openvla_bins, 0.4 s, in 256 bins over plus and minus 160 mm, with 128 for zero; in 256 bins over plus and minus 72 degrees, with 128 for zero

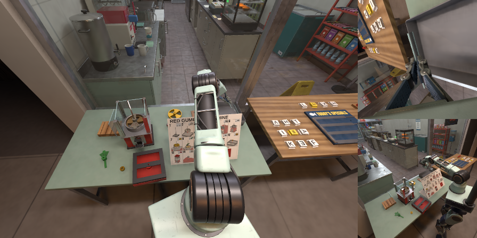R 364 -126 998, 70 43 57, -71 51 49, 2. Base. Camera 823, 0 -66 -75

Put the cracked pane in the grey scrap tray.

140 153 159 128 128 128 0 128 128 128
